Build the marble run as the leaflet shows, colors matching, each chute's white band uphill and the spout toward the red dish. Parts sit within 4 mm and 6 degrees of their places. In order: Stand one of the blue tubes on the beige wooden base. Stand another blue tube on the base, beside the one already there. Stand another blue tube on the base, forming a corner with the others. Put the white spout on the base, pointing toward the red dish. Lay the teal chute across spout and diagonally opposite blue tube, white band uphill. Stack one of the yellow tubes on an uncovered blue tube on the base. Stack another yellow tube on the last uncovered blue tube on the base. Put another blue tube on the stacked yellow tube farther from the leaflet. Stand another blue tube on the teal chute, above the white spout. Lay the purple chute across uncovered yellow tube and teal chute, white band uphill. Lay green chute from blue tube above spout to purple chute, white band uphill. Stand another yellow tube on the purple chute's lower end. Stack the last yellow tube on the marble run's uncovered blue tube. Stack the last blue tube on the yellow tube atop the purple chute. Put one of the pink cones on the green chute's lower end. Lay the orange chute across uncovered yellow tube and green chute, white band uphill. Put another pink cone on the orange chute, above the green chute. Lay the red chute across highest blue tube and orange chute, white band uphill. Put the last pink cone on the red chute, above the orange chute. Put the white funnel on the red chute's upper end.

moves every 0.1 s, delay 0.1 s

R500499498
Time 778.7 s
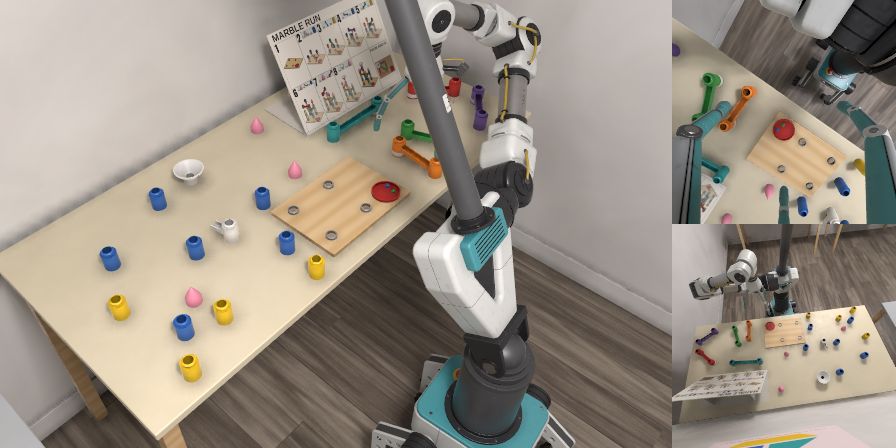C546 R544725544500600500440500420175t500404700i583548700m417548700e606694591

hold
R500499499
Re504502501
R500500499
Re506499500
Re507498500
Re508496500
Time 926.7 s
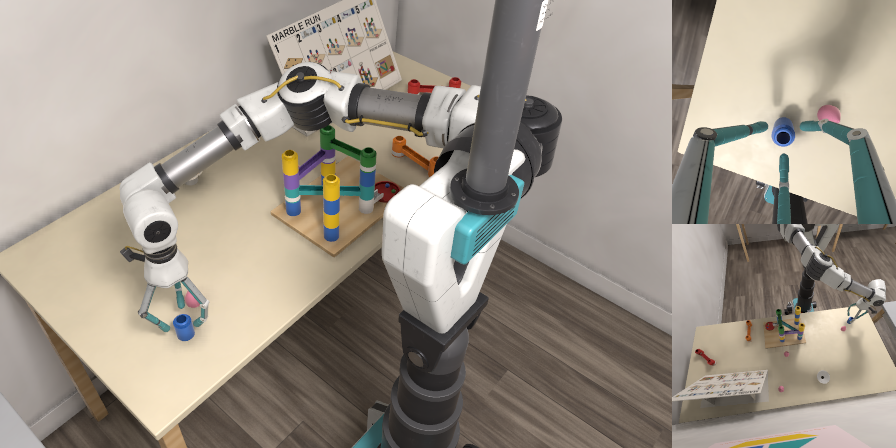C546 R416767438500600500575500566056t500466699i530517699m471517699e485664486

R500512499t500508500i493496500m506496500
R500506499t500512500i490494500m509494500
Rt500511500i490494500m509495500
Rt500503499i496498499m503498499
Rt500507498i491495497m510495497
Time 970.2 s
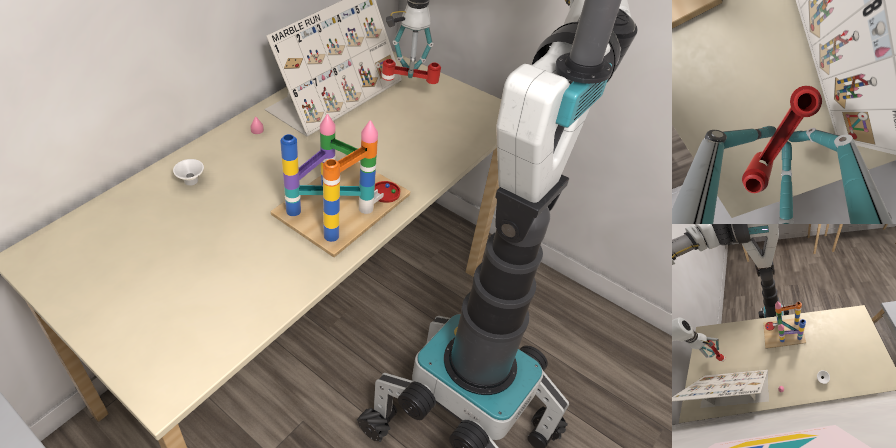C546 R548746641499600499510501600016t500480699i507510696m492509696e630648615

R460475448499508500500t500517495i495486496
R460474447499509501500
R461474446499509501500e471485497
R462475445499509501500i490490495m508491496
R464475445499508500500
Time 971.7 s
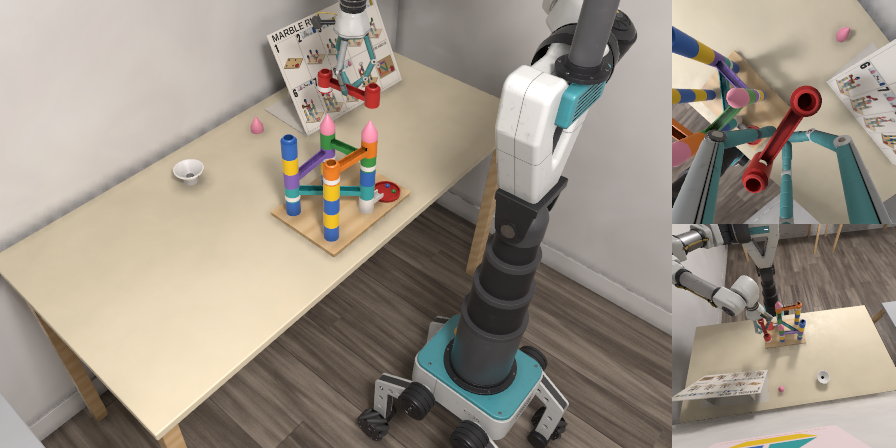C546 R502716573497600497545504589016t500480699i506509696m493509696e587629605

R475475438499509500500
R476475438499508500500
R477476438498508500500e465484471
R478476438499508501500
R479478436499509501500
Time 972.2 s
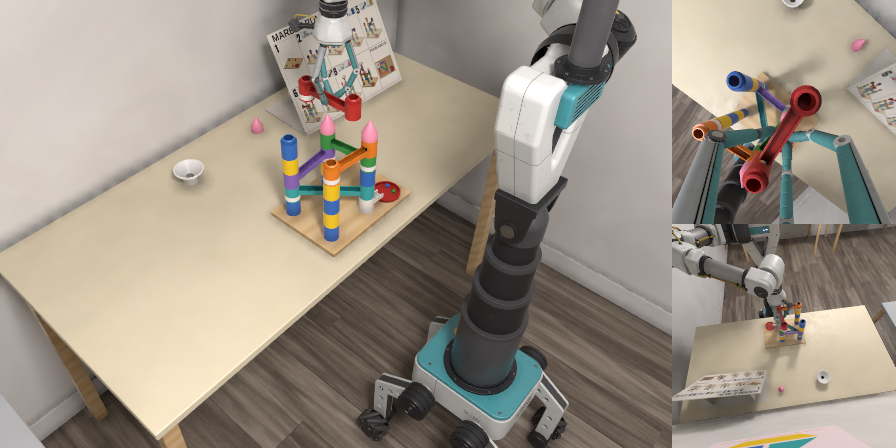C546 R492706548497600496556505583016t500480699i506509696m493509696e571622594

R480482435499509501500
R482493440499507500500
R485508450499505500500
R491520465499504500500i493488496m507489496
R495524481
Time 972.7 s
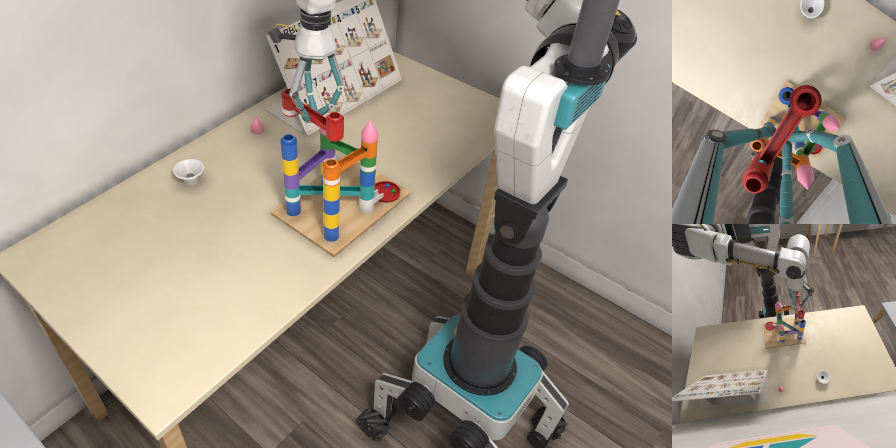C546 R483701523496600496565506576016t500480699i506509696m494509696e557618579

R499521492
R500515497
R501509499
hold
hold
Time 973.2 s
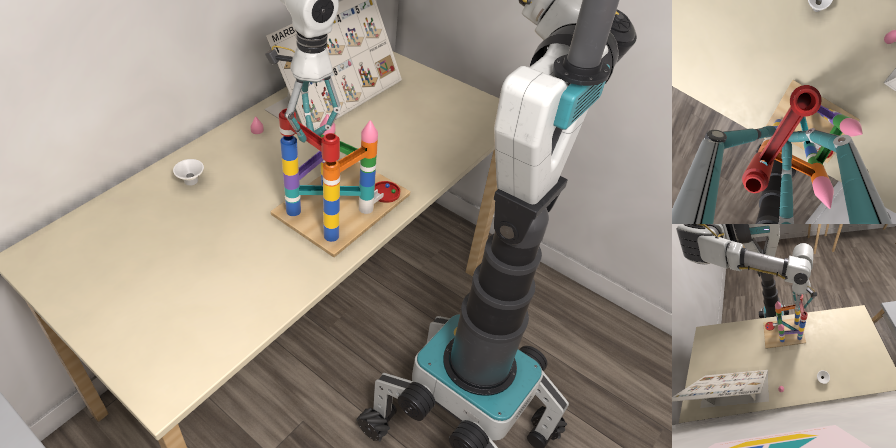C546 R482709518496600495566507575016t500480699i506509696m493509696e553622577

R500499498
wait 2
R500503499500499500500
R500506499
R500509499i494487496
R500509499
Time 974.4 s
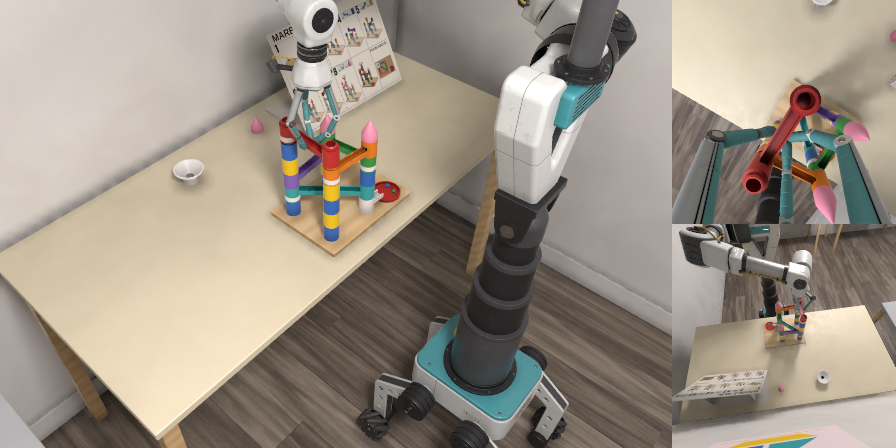C546 R482714519496600495566507575015t500480699i506509696m494509696e552624578

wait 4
R500499498t500513496i495492497m505493497
Rt500504499i498497499m502498499
R500498498t500499500i501500500m499500500
R500497499t500499500i501500500m499500500
R500496499t500498500i502501500m498501500
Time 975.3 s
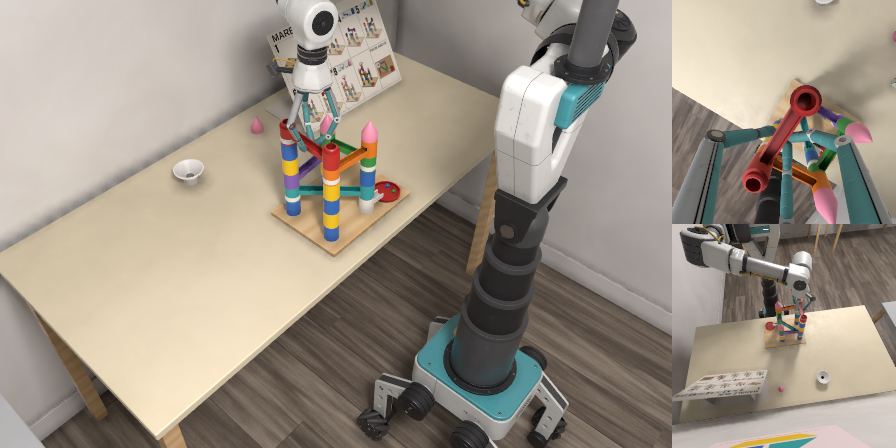C546 R482715518496600495565507576017t500479699i506510696m493510696e552624578

R500492499t500498500i502501500m498501500
R500479498t500495500i508503501m492503501
R501465500t500494500i512503502m488504502
R508457509501502500500t500497500i512503502m488503502
R517458522501504499500i509501502m492501502
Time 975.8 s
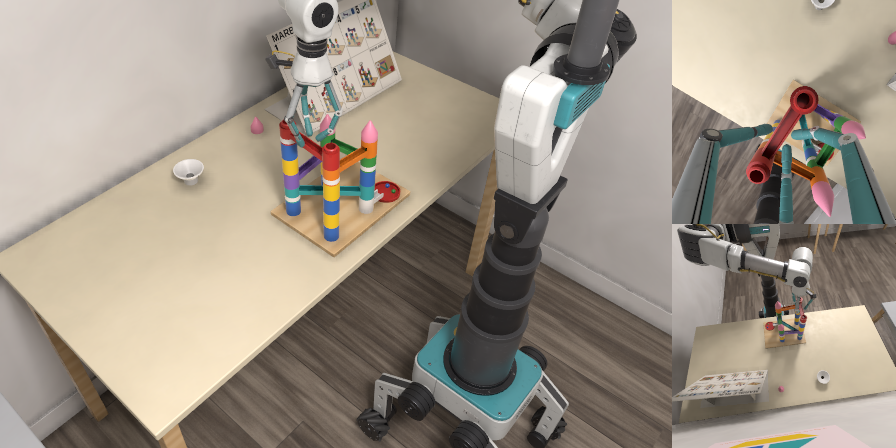C546 R482712519496600495565507576028t500473699i512512697m488512697e553622578

R527467537501505499500m495500501
R533478546500506499500
R537487551500506499500i501500500e546494535
R537491552500506499500e548496533
R538492552501506498500
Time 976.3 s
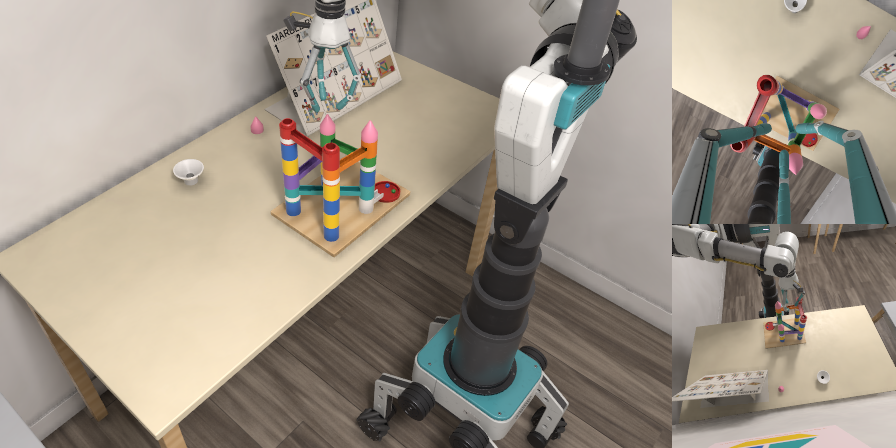C546 R491698531496600495569506572043t500472699i523514699m476514699e568615588

R538492552501506498500
R538492553501506498500
R536492551501505499500
R531494543501504499500e544503519
R524495533501503499500
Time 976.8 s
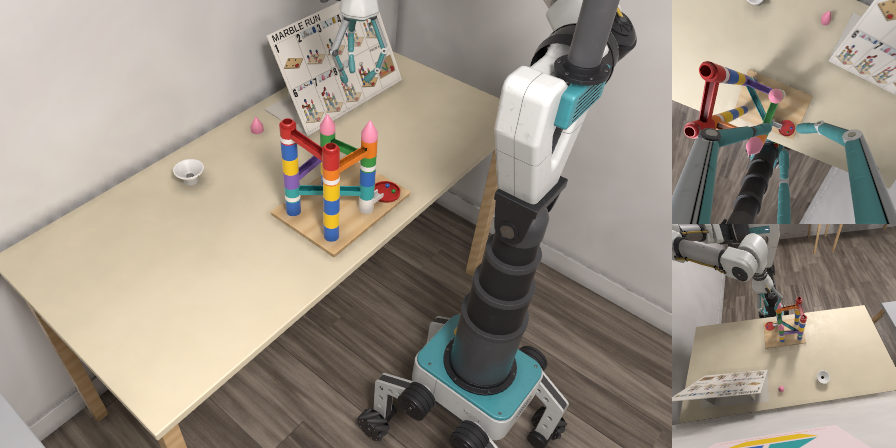C546 R507695554497600496576505565043t500472699i524514699m476514699e589616600

R514496520
hold
R502499501
hold
R500499498
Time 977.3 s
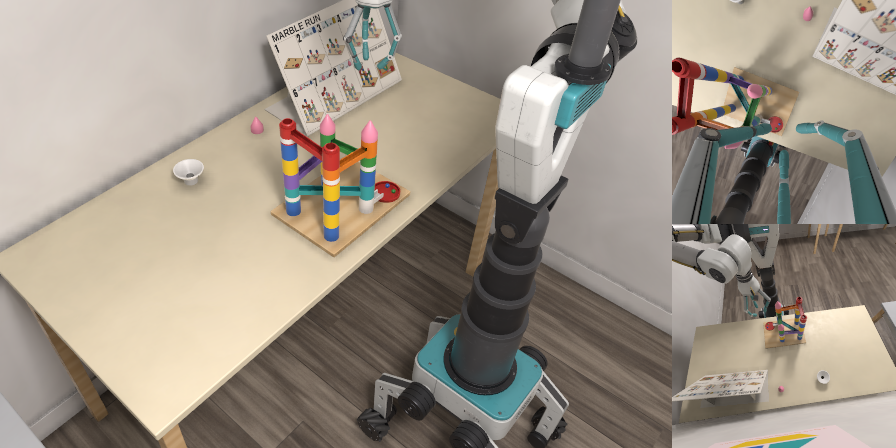C546 R514693566497600497578504563043t500472699i524514699m476514699e597616604

hold
B501499503
B503498510
B505496521
B508494533
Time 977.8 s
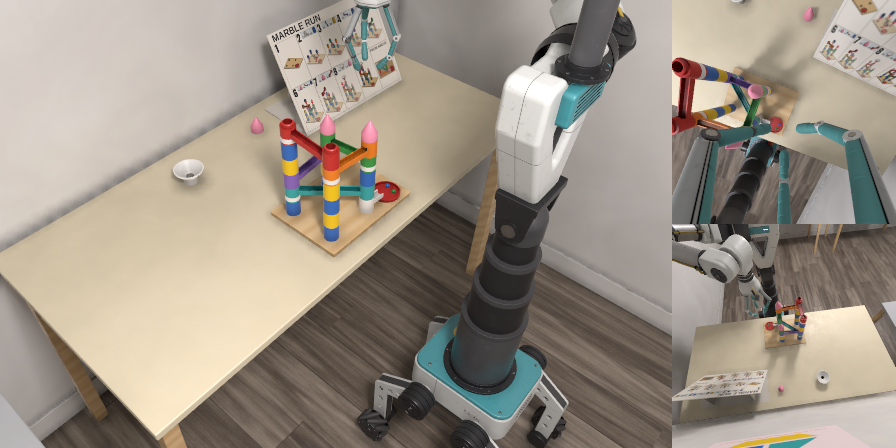C546 R513693565497600497577504564043t500472699i524514699m476514699e596616604

B511493544
B513492553
B515491561
B518489568
B519489573
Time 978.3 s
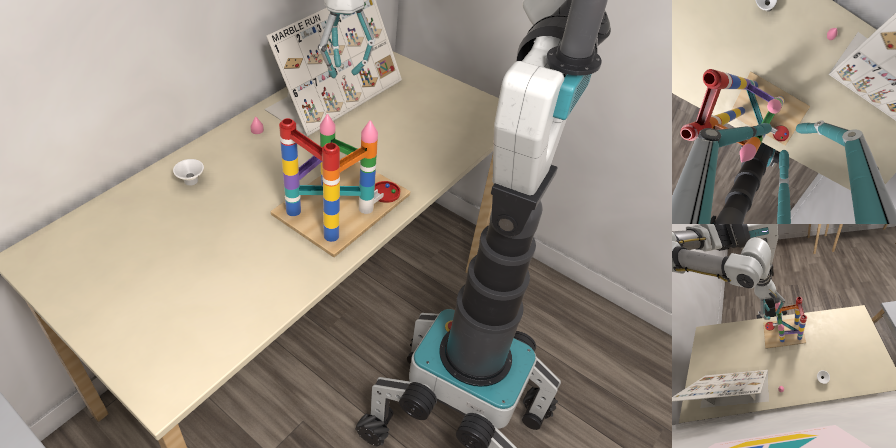C546 R497693557498600497565504576043t500472699i524514699m476514699e571616609

B520488576
B520488578
B520488579
B520489577
B519489573
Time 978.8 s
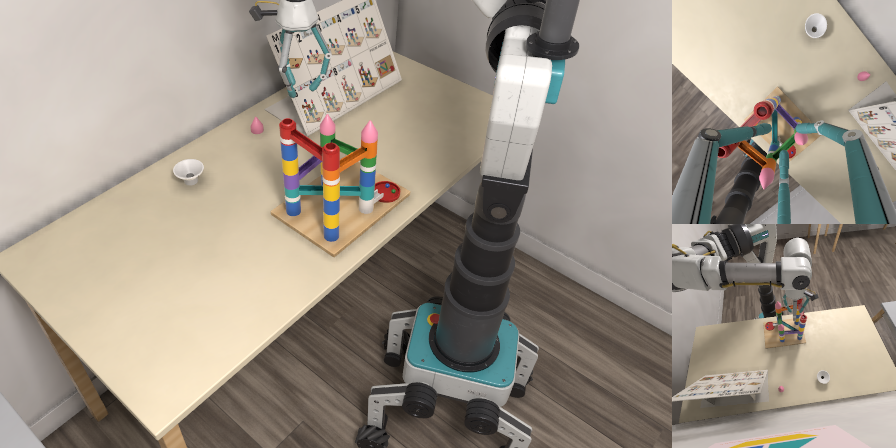C546 R473693538499600496541504591043t500472699i524514699m476514699e530616609

B517490568
B515490561
B514491553
B511493544
B508495534
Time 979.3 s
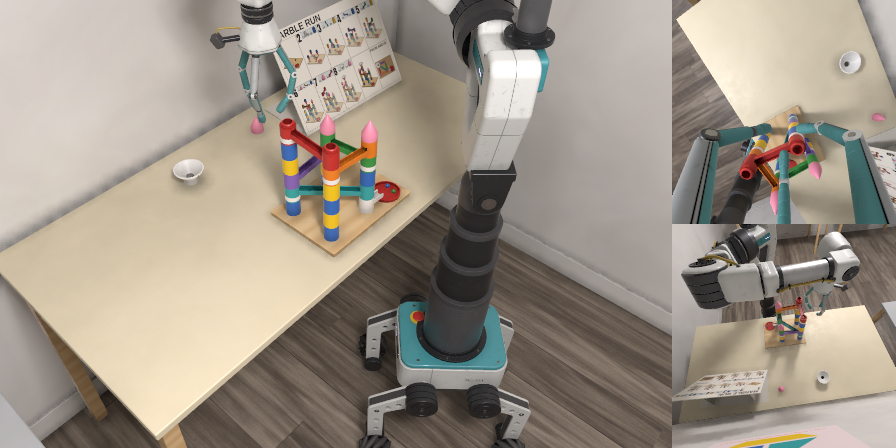C546 R458693516500600496517504598043t500472699i524514699m476514699e496616599

B505497522
B503498511
hold
hold
R500504509500501500500t500498500i502501500m498501500 B500500500
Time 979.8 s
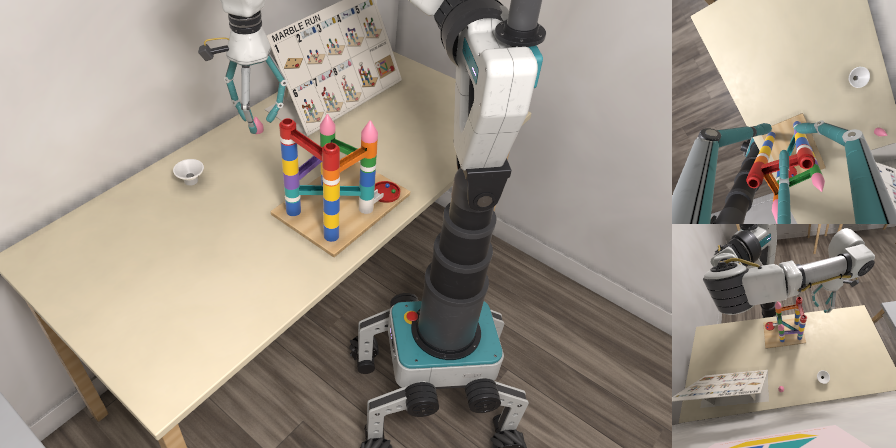C546 R455693508500600496510504599043t500472699i524514699m476514699e486616594

R497510520500502500500t500494500i506503500m494503500
R494518537501504500500
R492523549501505500500
R492527557501505500500e520520542
R491529560501505500500e523520542
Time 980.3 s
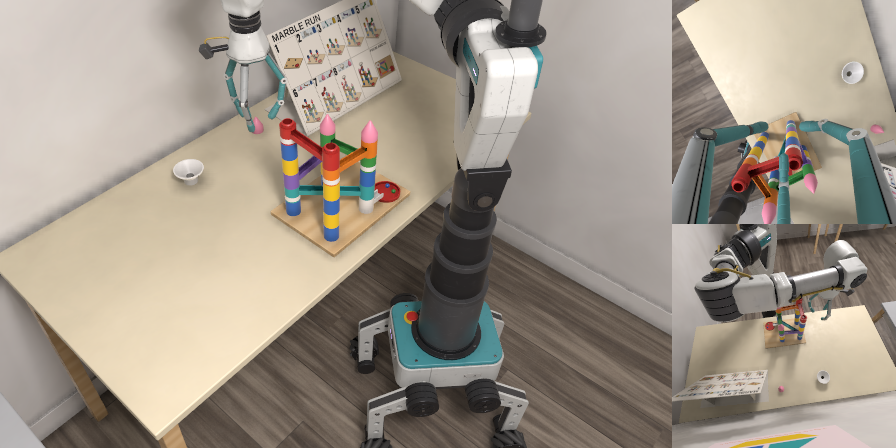C546 R453698519500600497513503599055t500466699i530517699m470517699e489620602

R491529560501506500500
R491529560501506500500
R491529559501506500500
R490529559501506500500
R490529559501506500500e526521530
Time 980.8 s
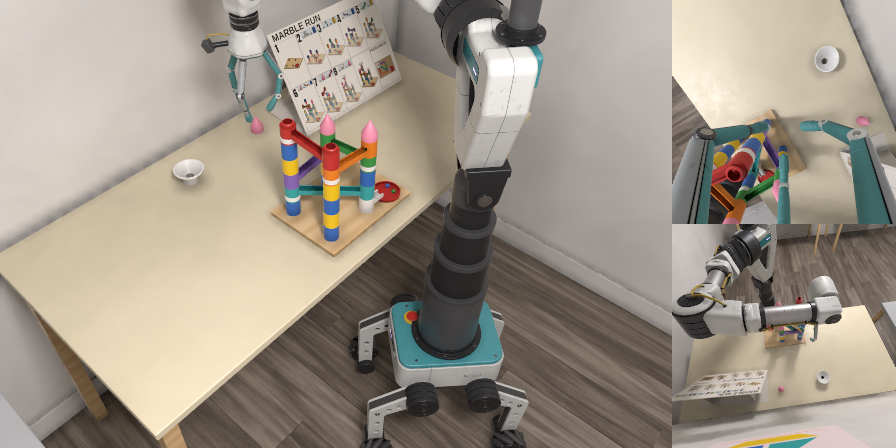C546 R449711544500600497521503598056t500466699i530517699m470517699e499629619

R490529560501506500500e526519527
R491529560502506501500
R491529560502506500500
R491529560502506500500
R490529560501506500500
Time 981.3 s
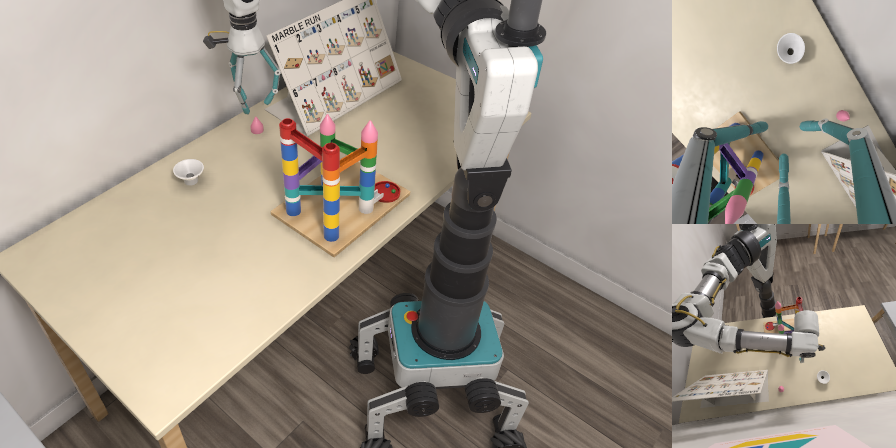C546 R444722567500600498529502596056t500466699i530517699m470517699e509637630

R490529560501505501500
R491529560501505501500e518514513
R491529559501506501500
R491531558501506501500
R491536555502506500500
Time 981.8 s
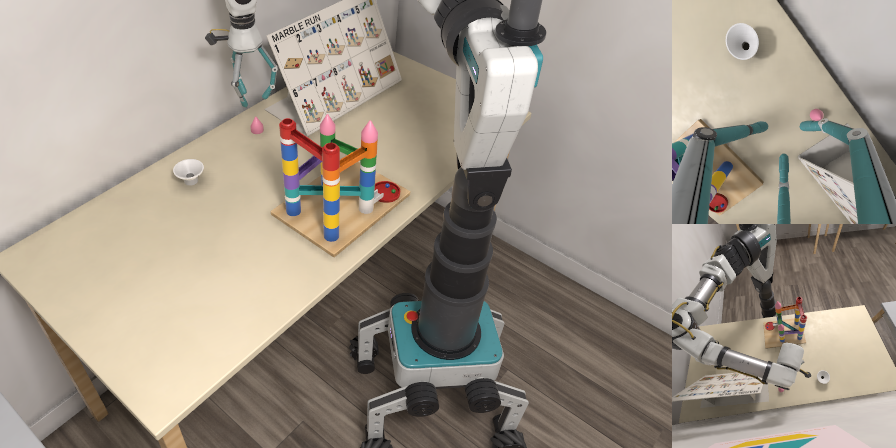C546 R439736595500600499537501593056t500466699i530517699m470517699e517644636

R492540550502505501500
R494540538501504501500
R497538525
R499530513
R500521504
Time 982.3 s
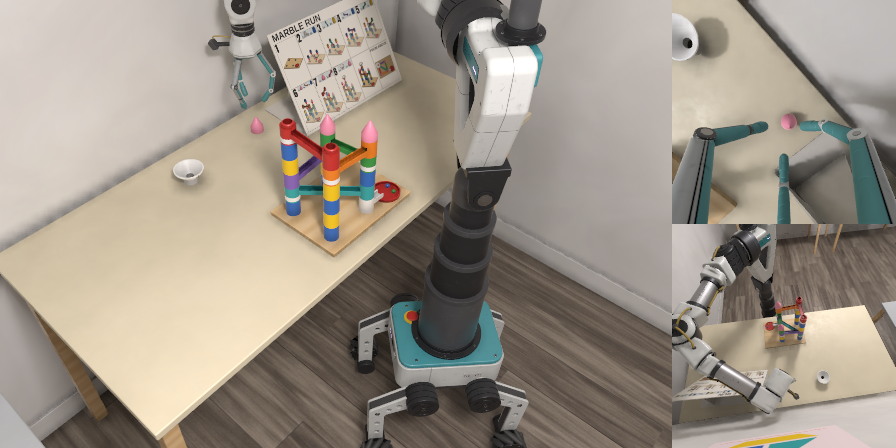C546 R436753615500600500544500590056t500466699i530517699m470517699e518650637

R501511500
hold
hold
hold
hold
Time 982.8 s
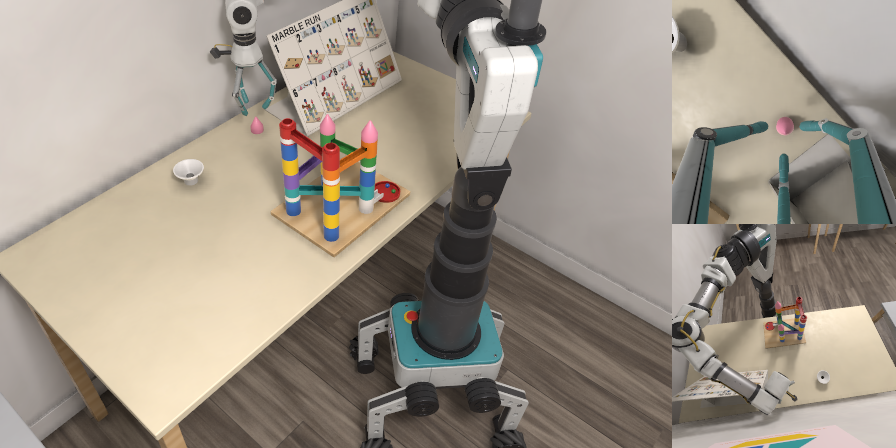C546 R436759616500600500544500590056t500466699i530517699m470517699e517652636

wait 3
R501498498
hold
hold
R503502501501501500500
R506507502
R506520502
R504530501
R502536500
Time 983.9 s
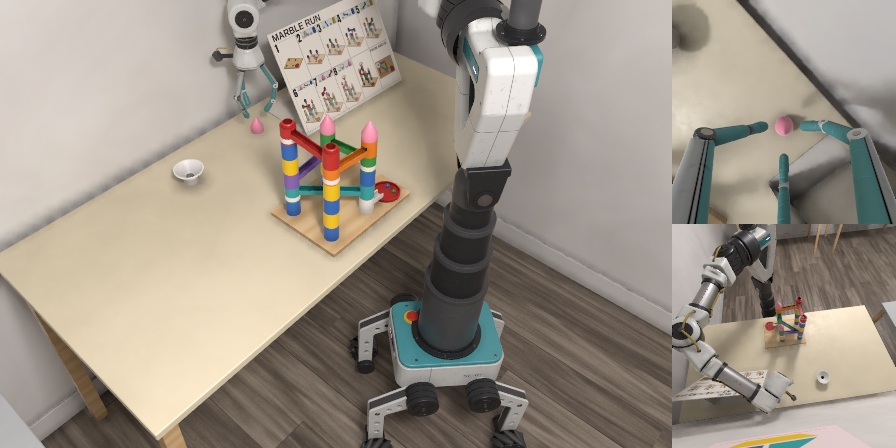C546 R437763617500600501545500589056t500466699i530517699m470517699e517653637

R501535500500500500500
R501528499
R502521499t500502500i498499500m502499500
R502513499t500508500i493496500m507496500
Rt500511500i490494500m510494500
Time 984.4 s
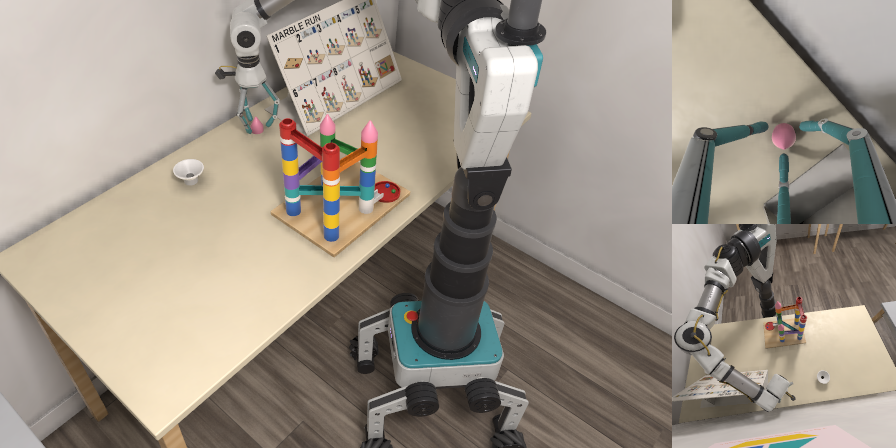C546 R437776617500600501545499589053t500467699i529516699m471517699e513658634

R501502499t500511500i490495500m510494500
R501499499t500503499i495497499m505497499
Rt500508498i490494497m511494497
Rt500513496i483490494m517490494
Rt500514496m517490494
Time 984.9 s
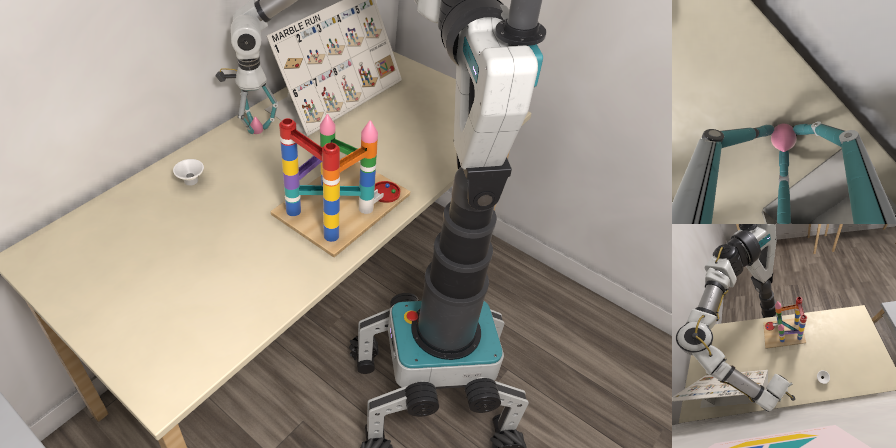C546 R437777617500600501545499589033t500477699i520511699m480512699e513659634

hold
R501492499
R501481499t500512497i484490494
R502465497
R504449495
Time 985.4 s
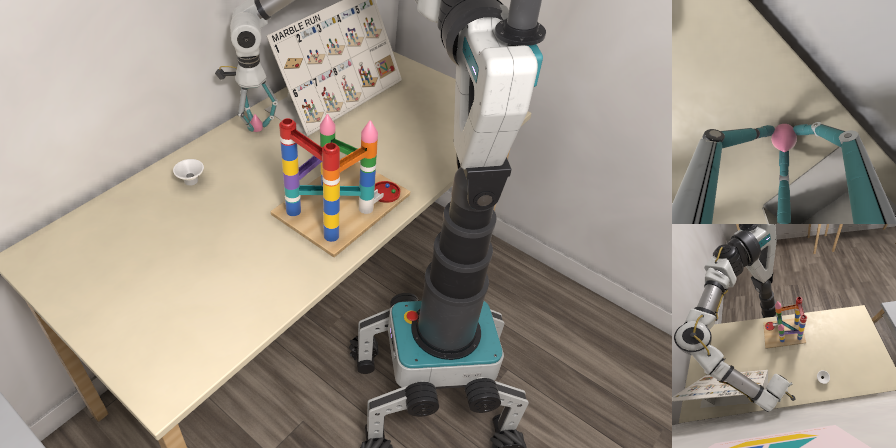C546 R437775617500600501545500589032t500478698i520511699m480512699e513658634

R506437489
R509433484
R513434476t500513496i483490494m517489494
R516437470t500514496i482489493m519488493
R519441464
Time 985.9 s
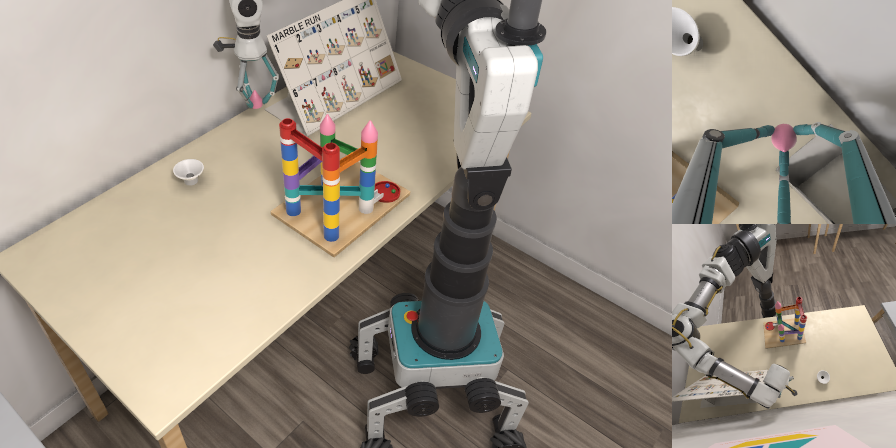C546 R439752612499600501545500589032t500478698i519511699m480512699e521651639

R521445459e507486502
R524450454e505485501
R526454451
R527458448
R528461446
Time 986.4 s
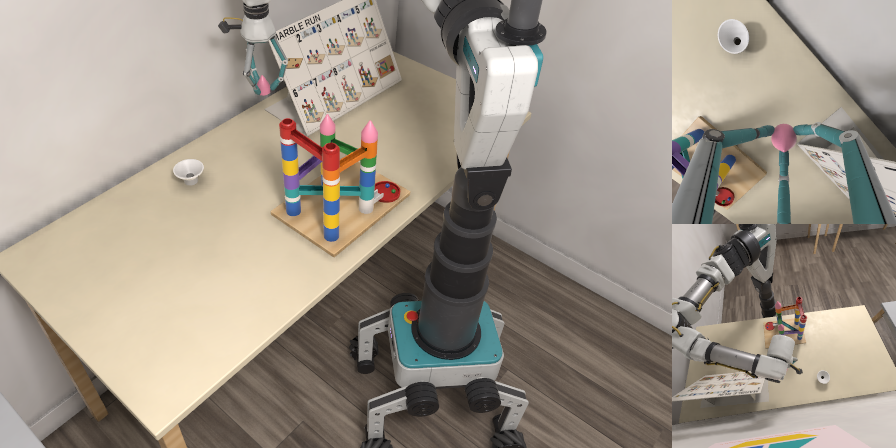C546 R449728594499600501545500589032t500478698i519511699m480511699e524645640

R529464445
R530467444
R530469442499500499500e486483490
R530471441e482482487
R531472441e480482485
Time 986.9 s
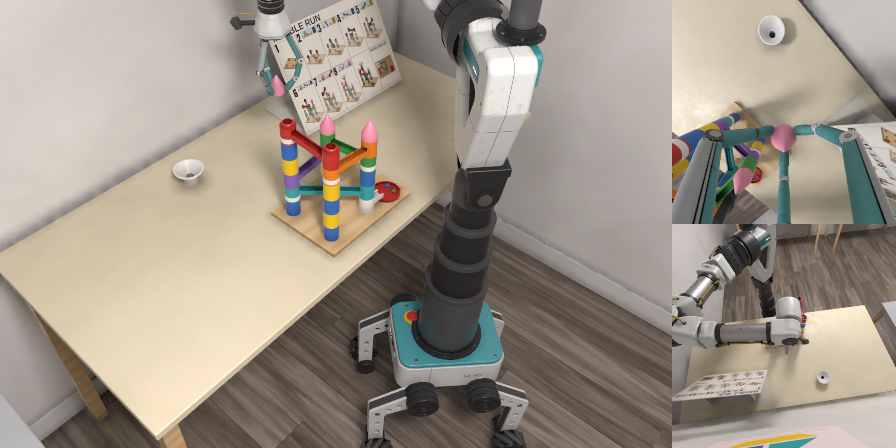C546 R459715573499600501545500589032t500478698i519511699m480511699e520640637

R531473441e477480481
R531474441
R531474440i483487493
R531474440
R532474441e474473468
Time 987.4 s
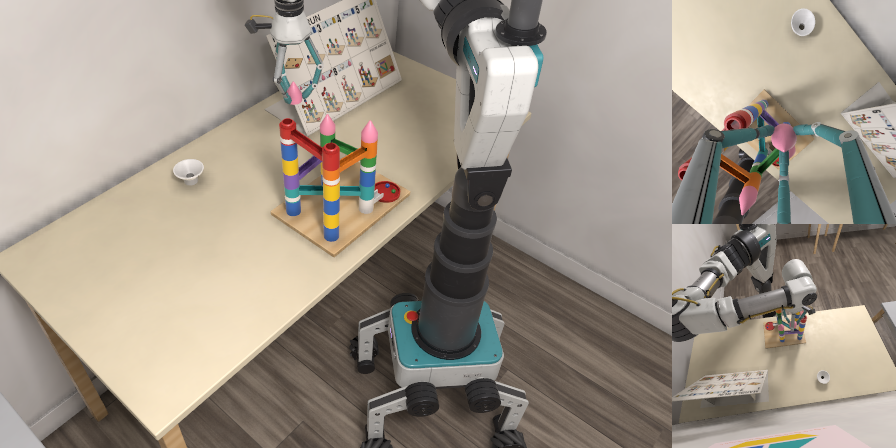C546 R473703546499600501545500589032t500478698i519511699m481511699e509630628

R532474441
R532474441
R531476440
R531480439e476472452
R529491444t500509498i488492496m512492496e478478453
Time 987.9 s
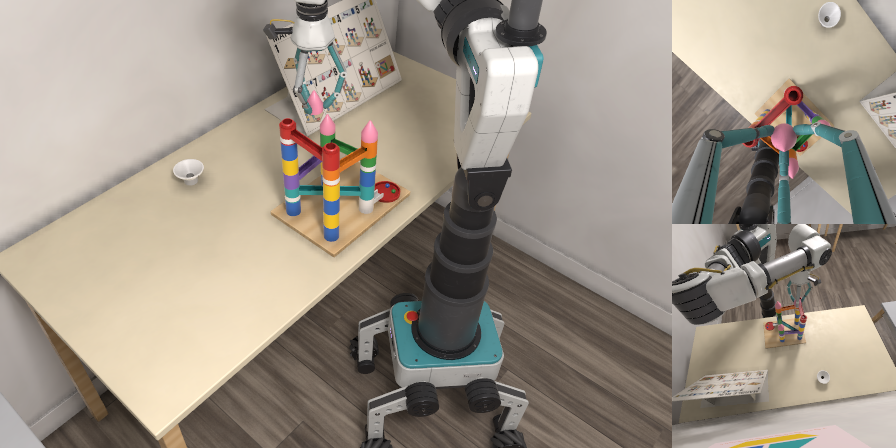C546 R486693521499600501545500589032t500477698i520511699m481511699e497617610

R525506453e481486459
R518519468
R510524483i489492496
R505521493
R502515498
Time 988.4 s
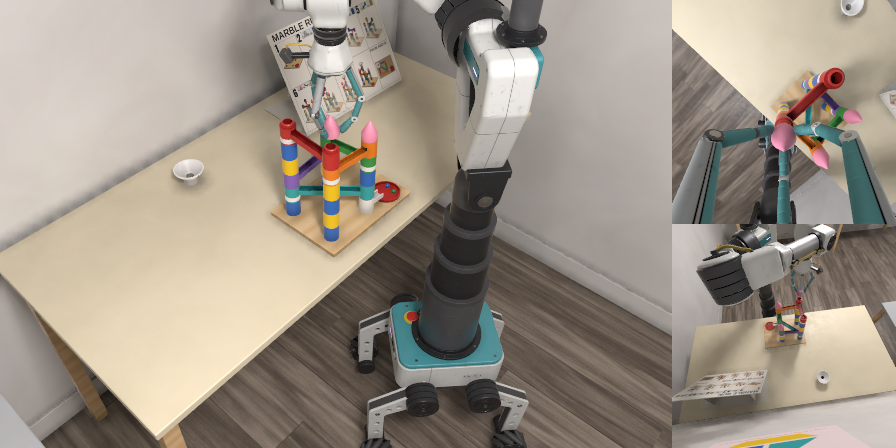C546 R493697506500600501545499589033t500477699i520511699m480511699e488611593

R502509499
hold
hold
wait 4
R501500499
hold
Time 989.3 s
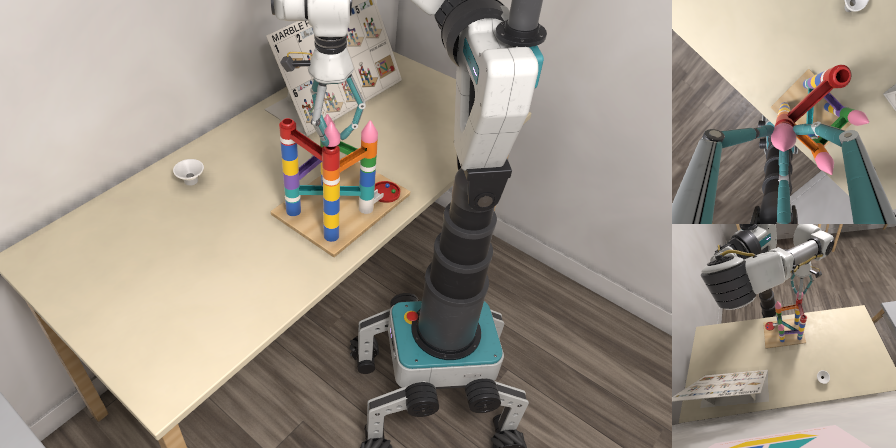C546 R494700506500600500545500589033t500477699i520511699m481511699e487613593

hold
R501503500
R500506500
R500508500
R501509500
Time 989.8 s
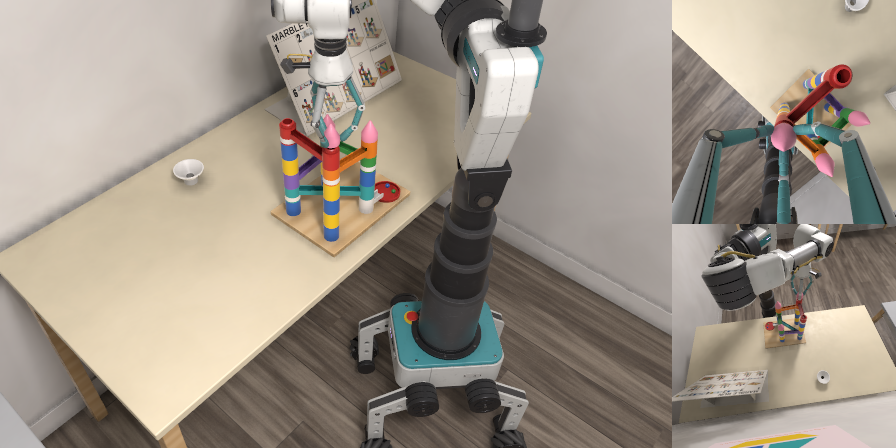C546 R493702506500600500545500589033t500477699i520511699m481511699e487614593

R501508499
R501508499
R501507499i489491496m511492496
R501506499
R502504499
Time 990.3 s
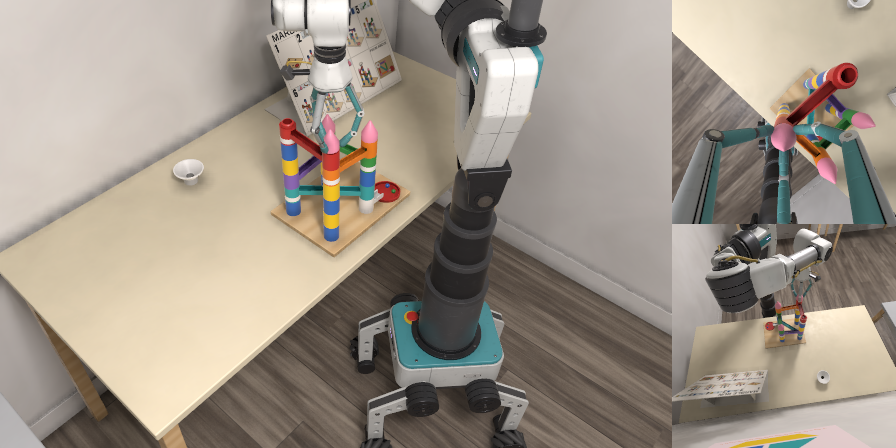C546 R493705506500600500545500589033t500477699i520511699m480511699e486616593

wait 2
R501500499t500512496i487490495m513491495
Rt500514496i485489494m515489494
Rt500515495i483488493m517488493
Rt500508498i491494497m509494497
R501499499t500500501i500500501m500501500
Rt500499500i501501500m499501500
R501498499t500498500i502501500m499501500
R501497499t500498500m498501500
R501495499t500497500i502501500m498501500
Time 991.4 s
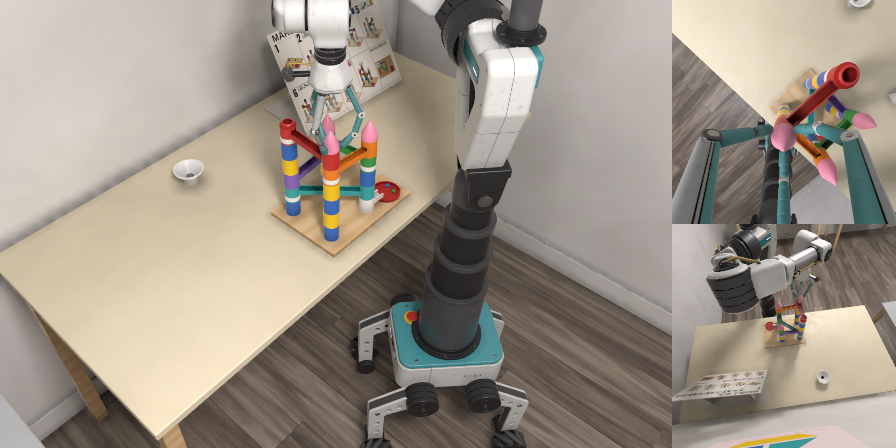C546 R493706506500600500545500589037t500474699i522512699m479512699e485616592

R501486499t500492500i507504500m493504500
R502471499i507505500m493504500
R494462503m494503501e513488512
R480462511i502502501e516491519
R464474519t500495501i505503501m495503501
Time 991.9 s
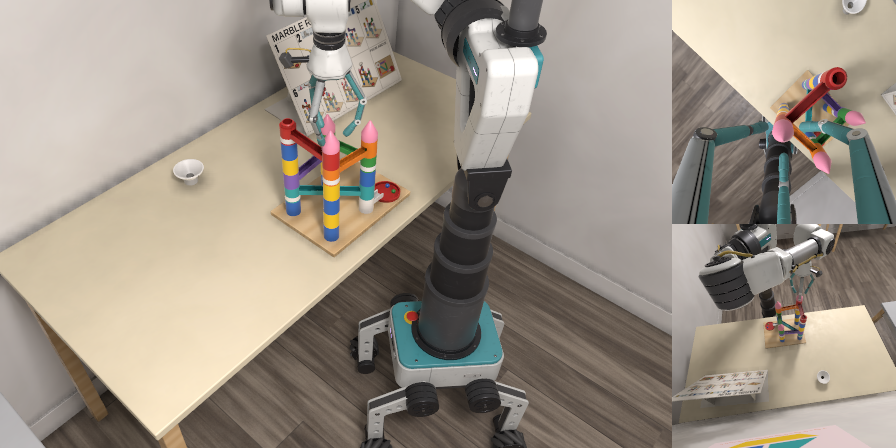C546 R492697507500600500545500589054t500466699i529517699m471517699e487613594

R452490527500501500500t500489501i509505501m491506500
R446502531t500485500i513507500m487508500
R443509532t500483500i515508500m485509500
R443512532i511506500e505519520
R442513532t500494500
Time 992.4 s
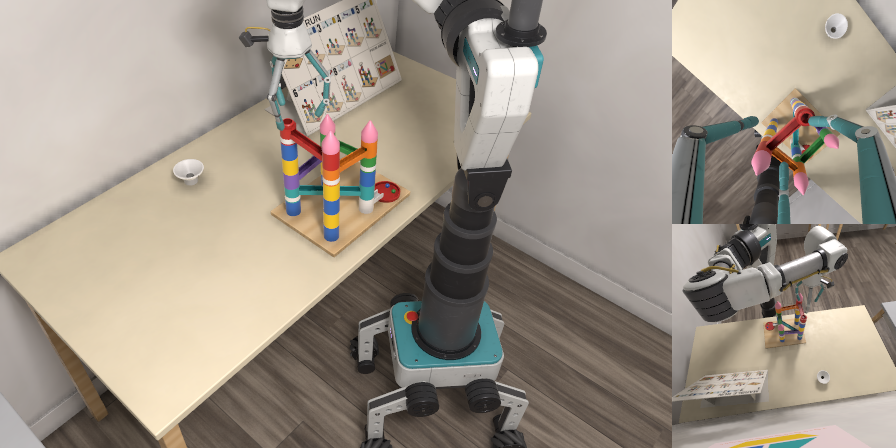C546 R471695519500600499546500589093t500447700i545526700m454526700e492617604

R443513532
R443513532
R443513532501501501500
R443513532e497513503
R444515532e495513500
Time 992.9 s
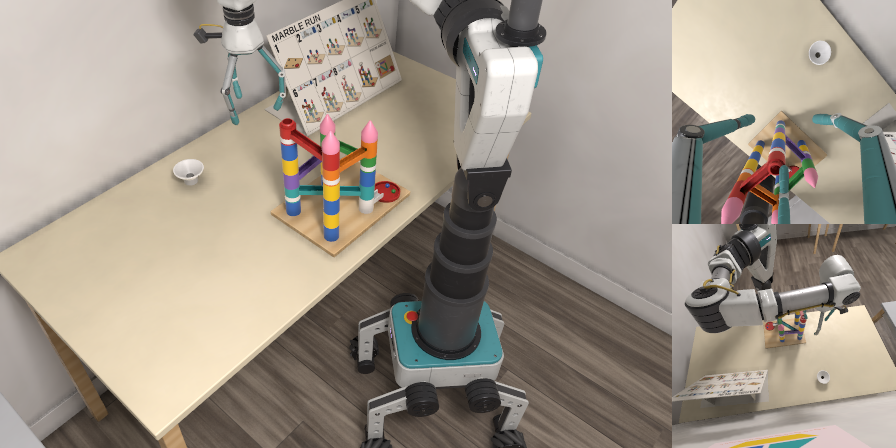C546 R449700531501600500546500589099t500444700i549528700m452528700e492625609

R444518531e493513497
R445522531
R446525530
R449530529
R451534527
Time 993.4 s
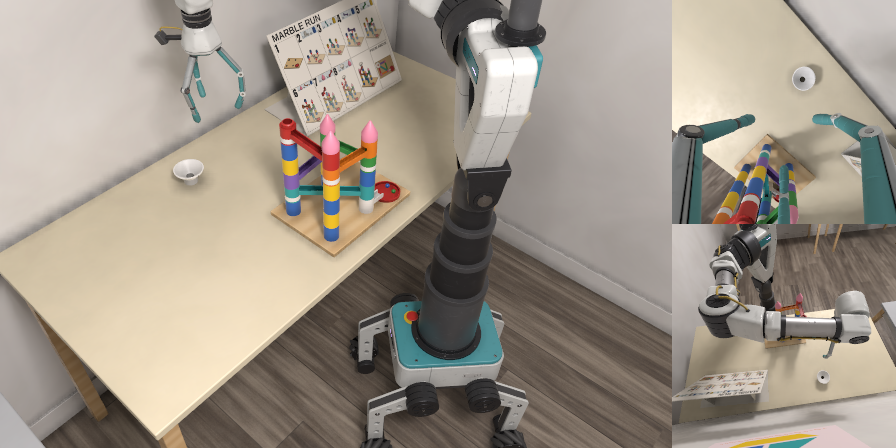C546 R423710546501600500546500589099t500444700i549528700m452528700e488630607

R454540526
R458545523500501501500
R464550521
R469555517
R476559514
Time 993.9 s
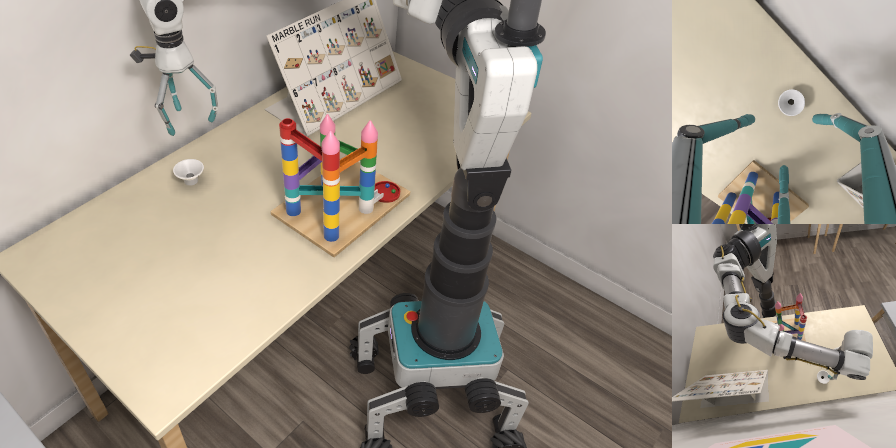C546 R404728556501600500547500588099t500444700i549528700m452528700e482641600

R482563510
R488560507
R494553503e495528488
R497540501
R500528500
